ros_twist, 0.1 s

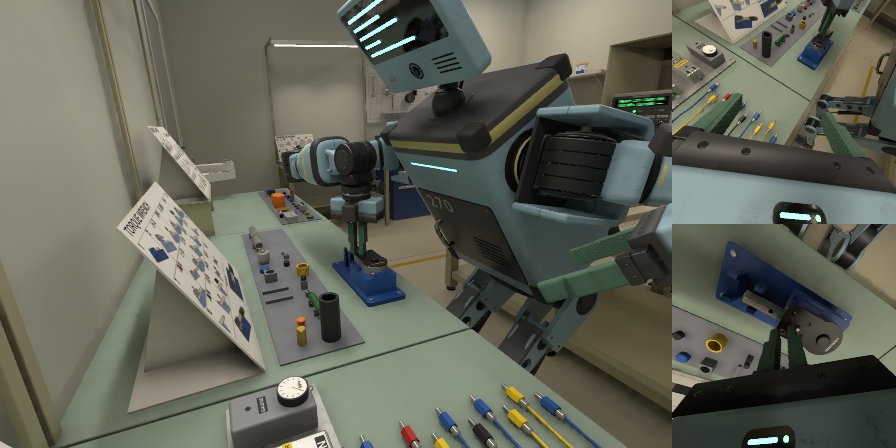R 345 -40 84, 0 -1 -100, -66 75 -1, 11. L 274 405 195, 34 -75 -58, -91 -41 0, 110. Base. Camera 631 651 368, -31 -91 -28, -94 34 -6

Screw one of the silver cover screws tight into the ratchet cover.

right_twist: {linear: {x: 0.000, y: 0.000, z: 0.000}, angular: {x: 0.00, y: 0.00, z: 0.00}}
right_gripper: {position: 0.000}
left_twist: {linear: {x: 0.000, y: 0.000, z: 0.000}, angular: {x: 0.00, y: 0.00, z: 0.00}}
left_gripper: {position: 0.110}
cmd_vel: {linear: {x: 0.000, y: 0.000}, angular: {z: 0.00}}
